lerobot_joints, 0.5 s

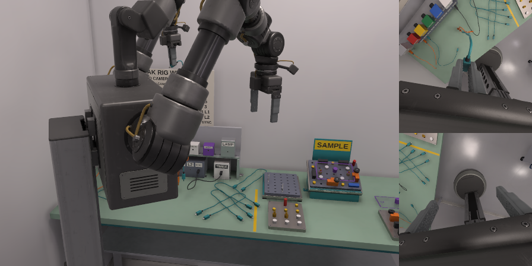R joints 153 -4 -135 101 -28 53 -161, 456 -29 559, 0 0 -100, 0 -100 0, 110. L joints 150 1 94 101 69 53 -15, 344 553 637, 7 1 -100, 10 -99 0, 12. Torso joints 921. Base. Camera -119 -993 883, 33 88 -33, 94 -35 0
{"right_j1.pos": 152.9, "right_j2.pos": -3.8, "right_j3.pos": -135.1, "right_j4.pos": 100.9, "right_j5.pos": -27.9, "right_j6.pos": 53.4, "right_j7.pos": -160.5, "right_grip.pos": 100, "left_j1.pos": 149.6, "left_j2.pos": 0.6, "left_j3.pos": 94.0, "left_j4.pos": 101.3, "left_j5.pos": 68.6, "left_j6.pos": 52.7, "left_j7.pos": -15.2, "left_grip.pos": 11, "t1.pos": 920.6, "forward.pos": 0.0, "left.pos": 0.0, "turn_left.pos": 0.0}

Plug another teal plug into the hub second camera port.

{"right_j1.pos": 152.7, "right_j2.pos": -3.8, "right_j3.pos": -135.3, "right_j4.pos": 100.8, "right_j5.pos": -27.9, "right_j6.pos": 53.4, "right_j7.pos": -160.7, "right_grip.pos": 100, "left_j1.pos": 164.5, "left_j2.pos": 6.7, "left_j3.pos": 103.3, "left_j4.pos": 86.3, "left_j5.pos": 72.0, "left_j6.pos": 66.5, "left_j7.pos": -13.4, "left_grip.pos": 0, "t1.pos": 920.5, "forward.pos": 0.1, "left.pos": 0.0, "turn_left.pos": 0.0}
